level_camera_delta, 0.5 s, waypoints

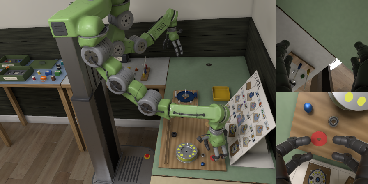R 251 1006 847, 0 100 0, -26 -1 97, 38, tips 18 -27 131, 18 27 131, -18 27 131, -18 -27 131. L 146 862 1669, 0 100 0, 54 0 -84, 126, tips 18 74 147, 18 -74 147, -18 -74 147, -18 74 147. Base. Camera 1041, -7 58 81, 99 12 0

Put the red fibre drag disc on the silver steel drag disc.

R501501493500500500501t500500500i500501500m500501500r500500500 L500500500500500500500 B500500500
